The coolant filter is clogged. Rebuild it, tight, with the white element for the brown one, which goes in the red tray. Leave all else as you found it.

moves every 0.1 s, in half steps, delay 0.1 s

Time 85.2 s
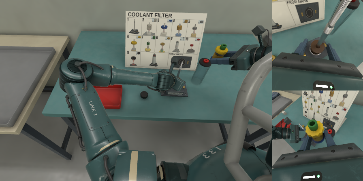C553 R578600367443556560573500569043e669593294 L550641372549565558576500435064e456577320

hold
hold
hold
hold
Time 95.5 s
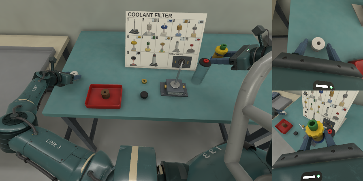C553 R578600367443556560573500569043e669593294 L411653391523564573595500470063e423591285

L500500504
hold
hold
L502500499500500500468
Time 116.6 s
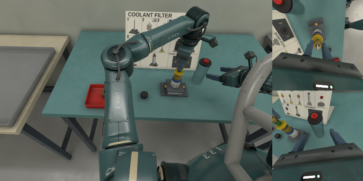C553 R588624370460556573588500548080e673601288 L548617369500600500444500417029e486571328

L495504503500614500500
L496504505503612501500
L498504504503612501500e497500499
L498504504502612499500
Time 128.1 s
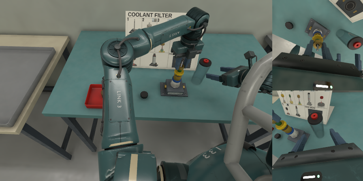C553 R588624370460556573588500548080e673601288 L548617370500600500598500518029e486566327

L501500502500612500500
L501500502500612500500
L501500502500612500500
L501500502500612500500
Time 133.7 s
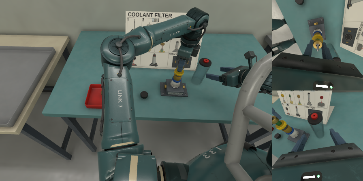C553 R588624370460556573588500548080e673601288 L548617369500600500553500585029e486563326

L498500501500612500500
L499500503500612500500
L499500503500612500500
L499500503502612499500
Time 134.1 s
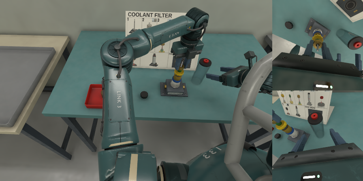C553 R588624370460556573588500548080e673601288 L548617369500600499599500517029e486566327

L499500503502612499500e498504501
L499500503502610499500
L499500503502610499500
L501500502502612499500
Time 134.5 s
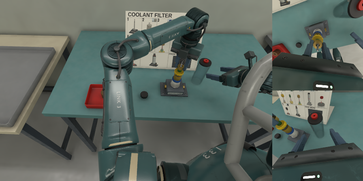C553 R588624370460556573588500548080e673601288 L547617369500600499579500439029e486568327

L501500502502612499500
L501500502502612499500
L501500502500612500500
L501500502500612500500
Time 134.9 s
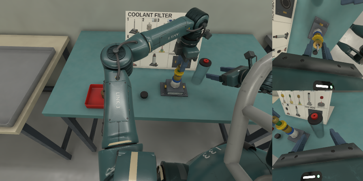C553 R588624370460556573588500548080e673601288 L547617370500600500507500400029e486570328

L501500502502612499500
L501500502500612500500
L501500502500612500500
L500500500500610500500
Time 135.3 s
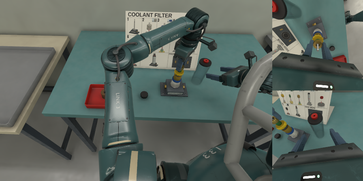C553 R588624370460556573588500548080e673601288 L547618370500600500431500428029e486572328

L500500500500610500500
L500500500500612500500
L500498500500612500500e499496498
L500498500500610500500
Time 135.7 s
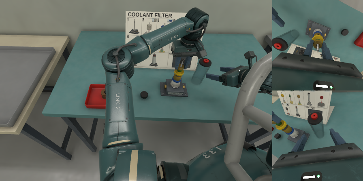C553 R588624370460556573588500548080e673601288 L548618370500600500400500503029e486574329

L500498500500598500500
L500498500500580500500
L500498500500546500500
hold
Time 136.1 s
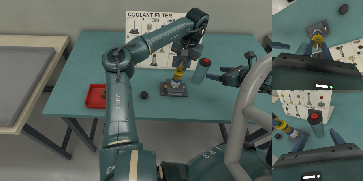C553 R588624370460556573588500548080e673601288 L548618370500600500423500563029e486574329

L498498501500502500500
hold
hold
L498498501500468500511
L498498501500434500500
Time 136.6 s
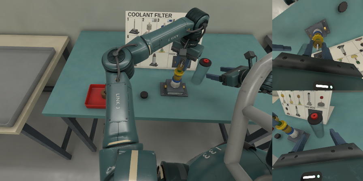C553 R588624370460556573588500548080e673601288 L548618370500600500424500565029e486574329

L498498501500408500500
L501502497500394500500
L502502499500390500500
L500500500499390498500
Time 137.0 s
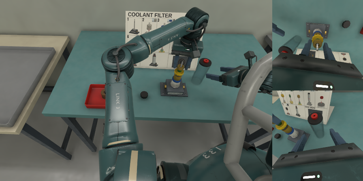C553 R588624370460556573588500548080e673601288 L548617370500600500400500508040e486573329

L500500500499388498500
L500500500500388500500
L500500500500388500500
L500500500500388500500
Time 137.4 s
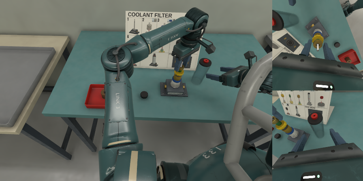C553 R588624370460556573588500548080e673601288 L548618370500600500427500432040e486573328

L500500500500388500500
L500500500500390500500
L500500500500390500500e501486497
L500500500500388500500
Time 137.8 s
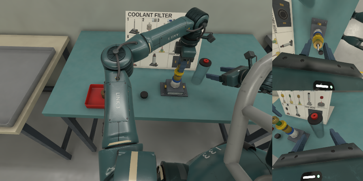C553 R588624370460556573588500548080e673601288 L548617370500600500501500400040e486571328

L502500499500388500500
L502500499500388500500
L500500500500388500500
L500500500500390500500
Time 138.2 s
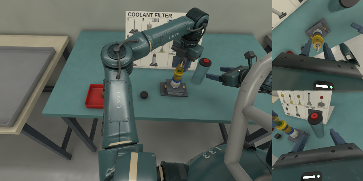C553 R588624370460556573588500548080e673601288 L548618370500600500575500434040e486569328

L500500500500390500500
L500500500500388500500
L500500500500388500500
L500500500500388500500e501482494
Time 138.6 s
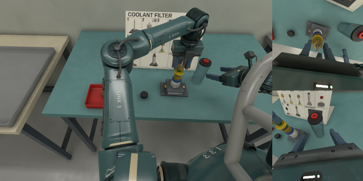C553 R588624370460556573588500548080e673601288 L548618370500600500599500512040e486567327

L500500500500388500500
L499500498500390500500
L500500500500390500500
L500500500500390500500
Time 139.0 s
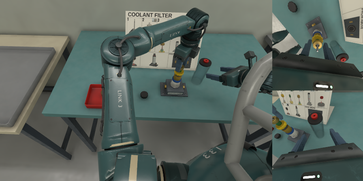C553 R588624370460556573588500548080e673601288 L548618370500600500558500581040e486564326

L500500500500402500500
L500500500500424500478
L500498500500476500500
L500500500500530500500
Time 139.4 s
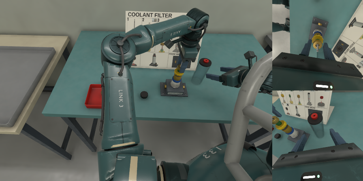C553 R588624370460556573588500548080e673601288 L548618370500600500491500600038e487562325

L498500501500574500500
L498500501500600500500
L498500501500610500500
L498500501500612500500
